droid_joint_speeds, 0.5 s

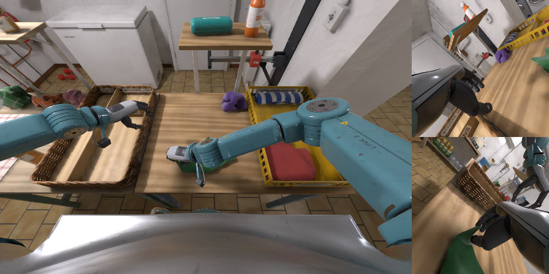R joints 76 12 -112 106 18 -41 54, 353 112 51, 18 12 -98, 29 94 17, 21, tips 15 30 124, 21 66 125, 4 65 125. L joints 55 76 -71 121 46 -23 29, 473 243 163, 28 -20 -94, -77 54 -35, 41, tips 15 -19 124, 21 -75 125, 4 -75 125. Torso joints 339. Base. Head 0 57. Camera 127 0 581, 54 0 -84, 0 -100 0

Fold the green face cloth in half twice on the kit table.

[0.08, 0.17, 0.21, 0.25, 0.12, -0.27, 0.17, 0.56, -0.001, 0.000, 0.001, 0.000, 0.000, 0.001, 0.000, 0.009, 0.001, 0.00, 0.00, 0.00, 0.00, 0.00, 0.00, 0.00, 0.58, 0.000, 0.000, 0.000, 0.000, 0.000, 0.000, 0.000, 0.000, 0.000, 0.001, 0.000, 0.000, 0.000, 0.00, 0.00]
